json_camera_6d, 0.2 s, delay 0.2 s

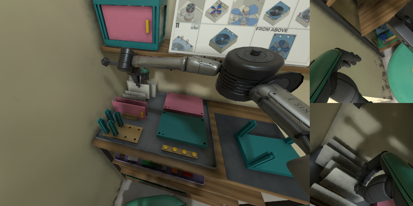R -84 -101 578, 1 63 78, 24 -75 61, 0, tips 15 39 124, 24 53 126, 6 54 125, -10 42 56, -22 42 51. L -260 654 487, -8 69 72, 1 72 -69, 96, tips 15 12 123, 21 -106 124, 4 -106 125, -13 -107 122, -28 -104 102. Base. Head -6 36. Camera 1281, 2 -72 -70
{"right": {"position": [-0.084, -0.101, 0.578], "rotation": [-0.970, -0.180, 0.164, 0.243, -0.754, 0.610], "gripper": 0.000, "thumb": [0.015, 0.039, 0.124], "index": [0.024, 0.053, 0.126], "middle": [0.006, 0.054, 0.125], "ring": [-0.010, 0.042, 0.056], "little": [-0.022, 0.042, 0.051]}, "left": {"position": [-0.260, 0.654, 0.487], "rotation": [0.997, 0.053, 0.062, 0.005, 0.720, -0.694], "gripper": 0.096, "thumb": [0.015, 0.012, 0.123], "index": [0.021, -0.106, 0.124], "middle": [0.004, -0.106, 0.125], "ring": [-0.013, -0.107, 0.122], "little": [-0.028, -0.104, 0.102]}, "base": [0.000, 0.000, 0.000], "head": [-0.106, 0.629]}

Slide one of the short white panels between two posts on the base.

{"right": {"position": [-0.020, -0.090, 0.566], "rotation": [-0.970, -0.180, 0.163, 0.242, -0.754, 0.611], "gripper": 0.000, "thumb": [0.017, 0.052, 0.119], "index": [0.022, 0.045, 0.123], "middle": [0.005, 0.048, 0.122], "ring": [-0.011, 0.042, 0.056], "little": [-0.021, 0.041, 0.051]}, "left": {"position": [-0.260, 0.654, 0.487], "rotation": [0.997, 0.053, 0.063, 0.005, 0.720, -0.694], "gripper": 0.096, "thumb": [0.015, 0.012, 0.123], "index": [0.021, -0.106, 0.124], "middle": [0.004, -0.106, 0.125], "ring": [-0.013, -0.107, 0.122], "little": [-0.028, -0.104, 0.102]}, "base": [0.000, 0.000, 0.000], "head": [-0.106, 0.628]}
